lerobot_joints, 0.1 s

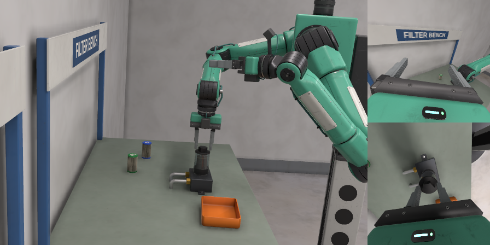R joints 74 -9 -103 85 -106 79 -2, 421 195 980, 0 0 -100, -98 -17 0, 43. L joints -32 25 71 144 -80 57 -30, 341 459 1317, 95 -29 -8, -30 -95 -9, 110. Torso joints 819. Camera 152 1788 1468, 21 -95 -24, -97 -23 7
{"right_j1.pos": 74.0, "right_j2.pos": -8.9, "right_j3.pos": -102.9, "right_j4.pos": 85.3, "right_j5.pos": -105.6, "right_j6.pos": 78.7, "right_j7.pos": -2.4, "right_grip.pos": 39, "left_j1.pos": -31.9, "left_j2.pos": 25.1, "left_j3.pos": 71.2, "left_j4.pos": 143.7, "left_j5.pos": -79.9, "left_j6.pos": 57.5, "left_j7.pos": -30.5, "left_grip.pos": 100, "t1.pos": 819.3}

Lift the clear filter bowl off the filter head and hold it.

{"right_j1.pos": 72.1, "right_j2.pos": -8.5, "right_j3.pos": -101.0, "right_j4.pos": 85.2, "right_j5.pos": -107.4, "right_j6.pos": 80.7, "right_j7.pos": 23.2, "right_grip.pos": 39, "left_j1.pos": -31.9, "left_j2.pos": 25.1, "left_j3.pos": 71.1, "left_j4.pos": 143.7, "left_j5.pos": -79.9, "left_j6.pos": 57.4, "left_j7.pos": -30.5, "left_grip.pos": 100, "t1.pos": 819.3}
